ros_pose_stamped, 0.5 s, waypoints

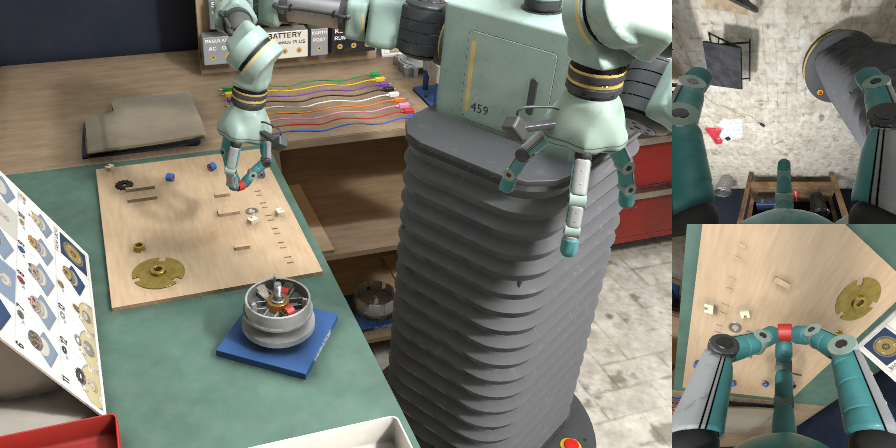R 401 -344 924, 13 -10 -99, 84 -51 17, 6, tips 0 -13 146, 12 8 146, -5 3 145. L 402 272 1133, 0 0 -100, 0 -100 0, 142, tips 0 82 147, 71 -41 147, -71 -41 147. Base. Camera 1159 589 1601, -62 -57 -54, -68 73 2
right_pose: {position: {x: 0.4014, y: -0.3443, z: 0.9236}, orientation: {x: 0.868, y: 0.490, z: 0.031, w: 0.078}}
right_gripper: {position: 0.0060}
right_thumb: {thumb_x: 0.0000, thumb_y: -0.0132, thumb_z: 0.1461}
right_index: {index_x: 0.0122, index_y: 0.0078, index_z: 0.1463}
right_middle: {middle_x: -0.0045, middle_y: 0.0025, middle_z: 0.1452}
left_pose: {position: {x: 0.4015, y: 0.2716, z: 1.1332}, orientation: {x: -1.000, y: 0.000, z: 0.001, w: 0.000}}
left_gripper: {position: 0.1421}
left_thumb: {thumb_x: 0.0000, thumb_y: 0.0820, thumb_z: 0.1466}
left_index: {index_x: 0.0711, index_y: -0.0411, index_z: 0.1465}
left_middle: {middle_x: -0.0711, middle_y: -0.0411, middle_z: 0.1465}
base: {forward: 0.0000, left: 0.0000, turn_left: 0.000}

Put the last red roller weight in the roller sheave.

right_pose: {position: {x: 0.4955, y: -0.2080, z: 0.9242}, orientation: {x: 0.685, y: 0.709, z: 0.022, w: 0.167}}
right_gripper: {position: 0.0000}
right_thumb: {thumb_x: 0.0010, thumb_y: -0.0003, thumb_z: 0.1391}
right_index: {index_x: -0.0028, index_y: -0.0061, index_z: 0.1353}
right_middle: {middle_x: 0.0064, middle_y: -0.0025, middle_z: 0.1383}
left_pose: {position: {x: 0.4012, y: 0.2720, z: 1.1330}, orientation: {x: -1.000, y: 0.000, z: 0.000, w: 0.000}}
